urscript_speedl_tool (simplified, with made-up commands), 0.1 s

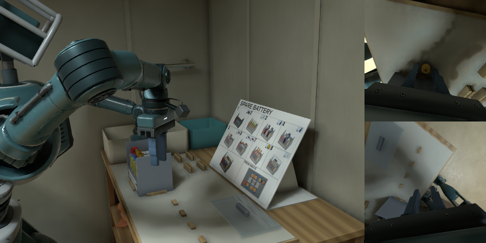R -74 289 813, -2 100 0, -43 -1 -90, 28. L -165 475 1282, 6 97 -22, 96 1 27, 36. Base. Camera 1289, -1 23 97, 100 5 0

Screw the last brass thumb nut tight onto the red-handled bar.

right: speedl(in_tool([0.000, 0.000, 0.000, 0.00, 0.00, 0.00]), a=5)
right: rq_move(190)
left: speedl(in_tool([-0.001, -0.002, 0.005, 0.00, 0.00, 0.00]), a=5)
left: rq_move(172)
set_base([0.000, 0.000, 0.00])
